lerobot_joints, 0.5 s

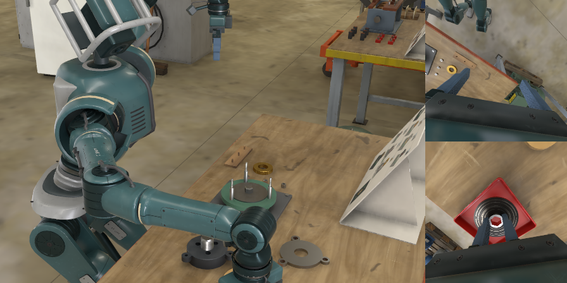R joints 108 75 -107 53 -86 93 -152, 418 -652 83, 0 0 -100, 76 65 0, 27. L joints -1 126 29 109 133 -99 33, 326 328 295, 0 0 -100, 0 100 0, 110. Torso joints 325. Base. Camera 371 -1418 822, -3 90 -44, 100 4 2
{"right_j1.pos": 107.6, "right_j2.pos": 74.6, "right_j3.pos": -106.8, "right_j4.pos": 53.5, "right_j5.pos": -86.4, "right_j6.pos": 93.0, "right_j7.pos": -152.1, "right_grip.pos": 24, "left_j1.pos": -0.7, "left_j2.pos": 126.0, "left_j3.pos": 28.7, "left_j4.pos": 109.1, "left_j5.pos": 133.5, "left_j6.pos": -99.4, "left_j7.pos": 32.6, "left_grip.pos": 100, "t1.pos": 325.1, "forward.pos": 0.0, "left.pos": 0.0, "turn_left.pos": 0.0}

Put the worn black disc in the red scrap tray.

{"right_j1.pos": 105.2, "right_j2.pos": 73.1, "right_j3.pos": -106.9, "right_j4.pos": 48.7, "right_j5.pos": -85.1, "right_j6.pos": 91.2, "right_j7.pos": -152.8, "right_grip.pos": 0, "left_j1.pos": -0.7, "left_j2.pos": 126.0, "left_j3.pos": 28.7, "left_j4.pos": 109.1, "left_j5.pos": 133.5, "left_j6.pos": -99.4, "left_j7.pos": 32.6, "left_grip.pos": 100, "t1.pos": 325.2, "forward.pos": 0.0, "left.pos": 0.0, "turn_left.pos": 0.0}
